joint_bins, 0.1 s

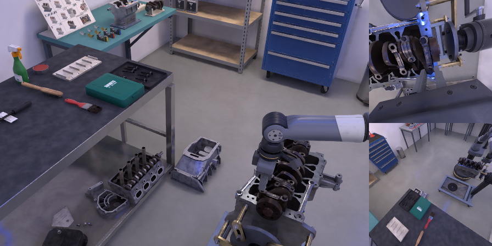R joints -18 53 44 0 83 13, 632 190 1033, 0 0 -100, -9 100 0, 22. Torso joints 530. Base. Camera 480 1025 1864, 37 -71 -60, -88 -48 2

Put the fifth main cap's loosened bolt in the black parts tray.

128 128 128 128 128 128 0 128 128 128 128
